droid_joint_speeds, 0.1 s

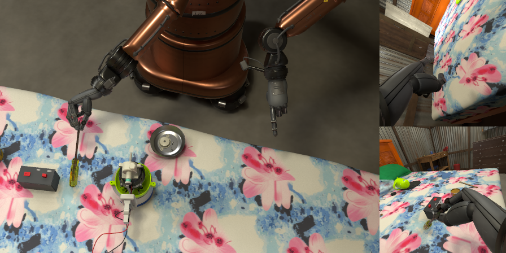R joints -41 114 -82 75 60 -2 105, 704 -168 166, 86 14 -49, 16 -99 0, 0, tips 12 32 104, 20 40 105, 6 45 105, -8 36 47. L joints 68 69 58 112 -154 60 82, 528 361 158, 15 24 -96, -95 -24 -21, 5, tips 19 -60 89, 22 -120 82, 4 -34 54, -8 -32 49. Torso joints 7. Camera 1172 264 1273, -44 -11 -89, -25 97 1

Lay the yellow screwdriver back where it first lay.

[0.17, 0.18, 0.09, -0.28, 2.16, -0.52, -1.74, 1.00, 0.000, 0.000, 0.000, 0.000, 0.000, 0.000, 0.000, 0.000, 0.000, 0.000, 0.000, 0.000, 0.00, 0.00, 0.00, 0.00, 0.01, 0.00, 0.00, 0.95, 0.000, 0.000, 0.000, 0.000, 0.000, 0.000, 0.000, 0.000, 0.000, 0.000, 0.000, 0.000, -0.002]
